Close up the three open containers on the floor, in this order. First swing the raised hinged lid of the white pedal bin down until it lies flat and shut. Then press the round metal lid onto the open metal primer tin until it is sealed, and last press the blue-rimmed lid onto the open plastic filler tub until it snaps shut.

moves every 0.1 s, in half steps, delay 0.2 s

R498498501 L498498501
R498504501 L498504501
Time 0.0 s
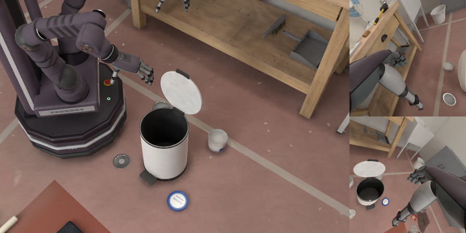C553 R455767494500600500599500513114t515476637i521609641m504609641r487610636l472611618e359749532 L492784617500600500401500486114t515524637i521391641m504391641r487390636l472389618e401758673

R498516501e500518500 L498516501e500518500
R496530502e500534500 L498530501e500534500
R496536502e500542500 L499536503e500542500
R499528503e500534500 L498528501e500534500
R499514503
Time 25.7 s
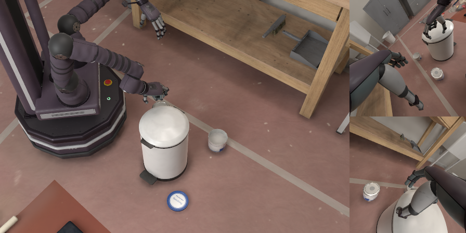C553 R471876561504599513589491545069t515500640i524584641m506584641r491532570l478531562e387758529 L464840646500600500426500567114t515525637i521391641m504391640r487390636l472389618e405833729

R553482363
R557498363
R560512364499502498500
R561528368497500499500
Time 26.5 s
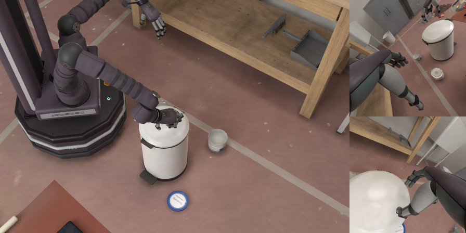C553 R489873517504599514590490542069t515500640i524584641m506584641r491532570l478531562e399764521 L464840646500600500426500567114t515525637i521391641m504391640r487390636l472389618e405833729

R544592394493492499500
R538604404493492499500
R530612411491492499500
R522620419491494499500
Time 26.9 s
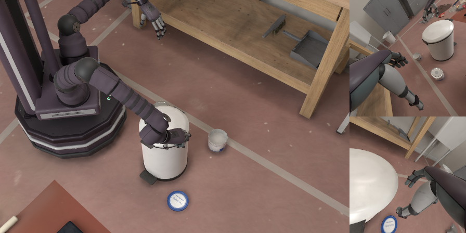C553 R498886498504599511589491545069t515500640i524584641m506584641r491532570l478531562e414777513 L464840646500600500426500567114t515525637i521391641m504391640r487390636l472389618e405833729

R513626429491496499500
R507632439
R502638449493502499500e539608464
R498642460493506499500
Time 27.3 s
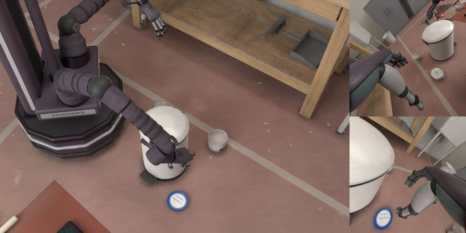C553 R502905484503600507587494549069t515500640i524584641m506584641r491532570l478531562e424794505 L464840646500600500426500567114t515525637i521391641m504391640r487390636l472389618e405833729

R493644468493510499500
R492644475496514500500
R493642483497518499500
R493626490497522499500
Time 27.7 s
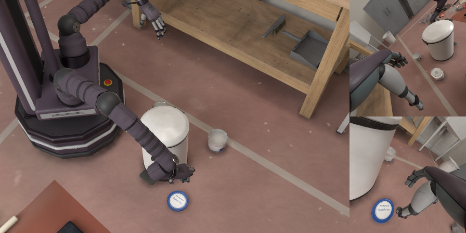C553 R502928476503600503588495547069t515500640i524584641m506584641r491532570l478531562e429811499 L464840646500600500426500567114t515525637i521391641m504391640r487390636l472389618e405833729

R496602495497520499500
R497568499497516499500
R497538499
hold
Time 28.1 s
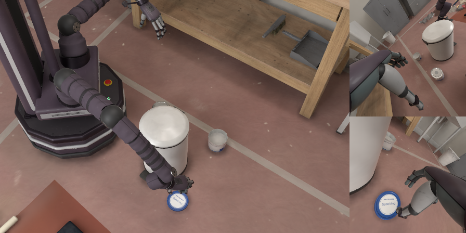C553 R501950474503600502593496537069t515500640i524584641m506584641r491532570l478531562e431827496 L464840646500600500426500567114t515525637i521391641m504391640r487390636l472389618e405833729

hold
hold
hold
Rt500498500i500502500
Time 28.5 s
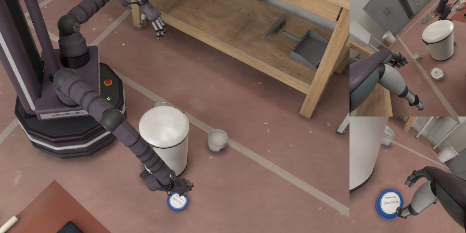C553 R501955474504600501594496534069t515500640i524584641m506584641r491532570l478531562e431831495 L464840646500600500426500567114t515525637i521391641m504391640r487390636l472389618e405833729

Rt500487500i500515498m500508499r500500507l500500502
Rt500469494i499526494m499523495r498511533l499498518
Rt500462487i498537487m498536489r496552555l493523551
Rt501469484i497534485m498535487r495592541l489573552
Rt500481487r499580516l491597520
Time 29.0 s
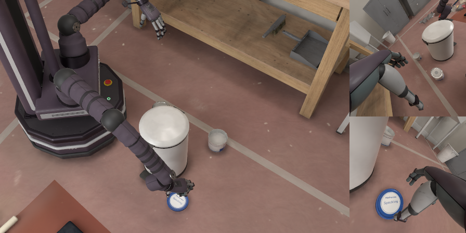C553 R501955474504600501594496534109t515478637i523605637m506600638r490536593l477529574e431831495 L464840646500600500426500567114t515525637i521391641m504391640r487390636l472389618e405833729

Ri499510494m499514492r501544496l494576487
Rt500497496r501517494l502534480
Rt500498496r500511495l503511490
R500510500t500507505i500488510m500489510r500494508l505490508
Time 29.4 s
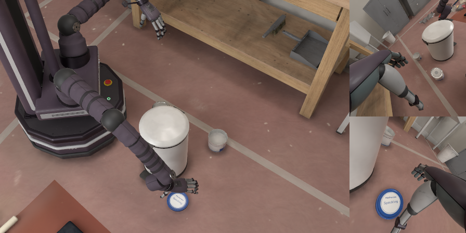C553 R501955474504600501594496534114t515454623i521633624m504631625r488624623l466627606e431831495 L464840646500600500426500567114t515525637i521391641m504391640r487390636l472389618e405833729

R498534501t500512510m500488510r500491509l503490509
R497568503i500488510m500488510r500489509l502489509
R495598504t500506505m500494504r500494504
R495608504i500496503m500496503r500497502l500497502
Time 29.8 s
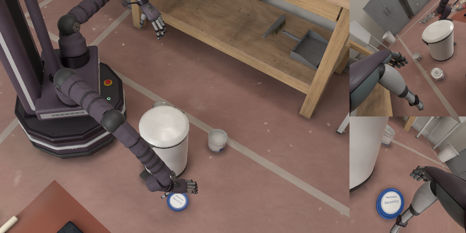C553 R501958474504600501594496534114t515461629i521623632m504623633r488622629l471622610e431832495 L464840646500600500426500567114t515525637i521391641m504391640r487390636l472389618e405833729

R496598502i500498501m500499501
R498574501t500500499i500494502m500496501
R498550501t500498498i500499500m500499500
R498530501t500502501i500499500m500499500
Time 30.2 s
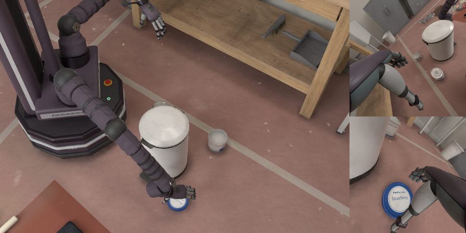C553 R500975474503600502594496534114t515465632i521618636m504618636r488618631l471619613e432848496 L464840646500600500426500567114t515525637i521391641m504391640r487390636l472389618e405833729

R500514500t500508504i500497501m500498500
Rt500514507i500492502m500496501
Rt500512505i500493502
Rt500495498i500505499m500503500
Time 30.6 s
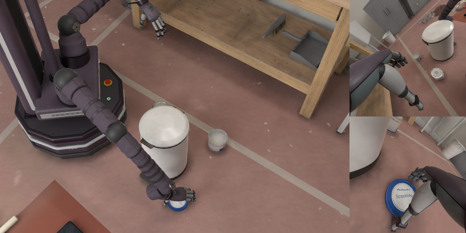C553 R500980474504600501594496534114t515470634i521614637m504616636r488618631l471619613e432856497 L464840646500600500426500567114t515525637i521391641m504391640r487390636l472389618e405833729

Rt500491495m500504499
Rt500489495
Rt500496498
Rt500503502i500494503m500495503r500495503l501496503
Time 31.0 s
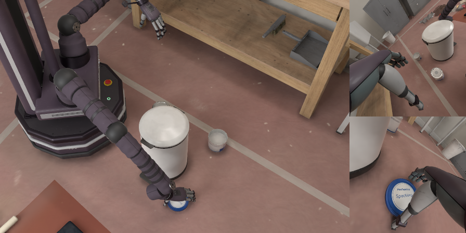C553 R500980474504600501594496534114t516468633i521617637m504617636r488618631l471619613e432856498 L464840646500600500426500567114t515525637i521391641m504391640r487390636l472389618e405833729

hold
Rt500504502i500494503m500495503r500495503l501496503
Rt500507504i500495502m500495502r500495502l501495503
Ri500495501m500495501r500495502l501494504
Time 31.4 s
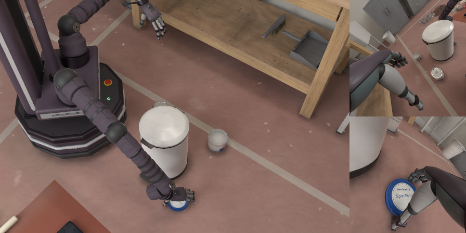C553 R500980474504600501594496534114t515469634i521612639m504613639r488614634l472615615e431856498 L464840646500600500426500567114t515525637i521391641m504391640r487390636l472389618e405833729

Rt500506503i500495500m500495501r500495501
Rt500505502i501495500m500494500r500496500l500497502
Rt500505502i501495500m500494500r500495500l500495501
Rt500501500i500499500m500495500r500495500l500495501
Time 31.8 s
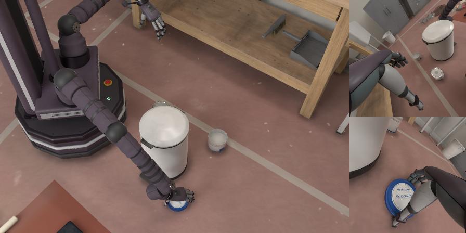C553 R500980474504600501594496534114t515475637i520606640m504607640r488608636l472608620e431856498 L464840646500600500426500567114t515525637i521391641m504391640r487390636l472389618e405833729

Rt500503501i500498500m500500501r500493500l500495500
Rt500508503i500497501m500500501
Rt500513505i500494501m500499500
Rm500497500
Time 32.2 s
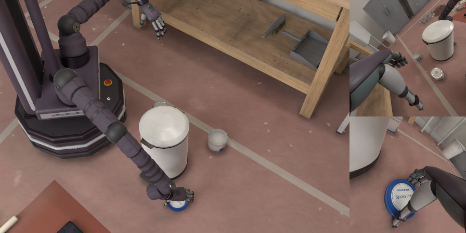C553 R500980474504600501594496534114t515474637i521604640m504604641r488601636l472602621e432856498 L464840646500600500426500567114t515525637i521391641m504391640r487390636l472389618e405833729

Rt500512504i499491501m500494500r500498500l500498500
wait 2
R500486500i500492501
R500470500
R508450499e507456495
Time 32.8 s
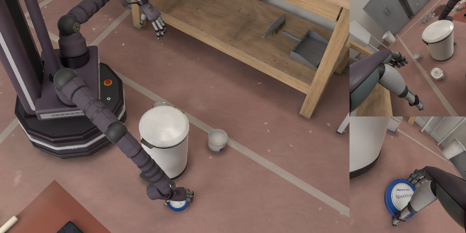C553 R500980474503600501594496534113t515476638i521604641m504604641r488598636l472599620e432856498 L464840646500600500426500567114t515525637i521391641m504391640r487390636l472389618e405833729

R523438497502502499500e513452505
R553430497502504499500e526464521
R582428498500508500500e537478536
R606430505500512500500e549498553
